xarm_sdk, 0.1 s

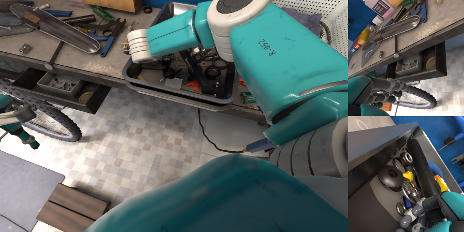R 467 -189 35, 11 -14 -98, 59 -79 18, 0, tips 11 25 72, 12 37 73, 4 29 49, -7 26 43, -14 26 40. L 314 129 152, 0 0 -100, -100 0 0, 63, tips 10 8 81, 14 -69 82, 3 -70 83, -8 -70 80, -19 -69 68. Camera 105 -31 379, 42 -23 -88, -49 -87 0
right.set_servo_cartesian([467.0, -189.5, 35.4, 169.7, -0.4, 37.0])
right.set_gripper_position(0)
right.move_thumb(11.2, 24.7, 72.1)
right.move_index(12.2, 37.2, 73.3)
right.move_middle(4.2, 28.8, 48.9)
right.move_ring(-6.6, 26.4, 43.3)
right.move_little(-14.1, 26.1, 39.7)
left.set_servo_cartesian([314.0, 128.9, 151.6, 179.9, 0.1, -90.0])
left.set_gripper_position(850)
left.move_thumb(9.9, 7.6, 81.3)
left.move_index(13.9, -69.4, 82.1)
left.move_middle(2.7, -69.8, 82.7)
left.move_ring(-8.3, -70.2, 80.2)
left.move_little(-18.6, -68.7, 67.6)

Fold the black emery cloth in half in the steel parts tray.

right.set_servo_cartesian([467.7, -190.8, 36.6, 169.3, -0.5, 34.5])
right.move_thumb(11.1, 23.9, 72.7)
right.move_index(12.1, 37.4, 73.4)
right.move_middle(4.1, 28.7, 49.7)
right.move_ring(-6.6, 26.4, 43.2)
right.move_little(-13.9, 26.1, 39.8)
left.set_servo_cartesian([314.0, 128.7, 151.6, 179.8, 0.1, -90.0])
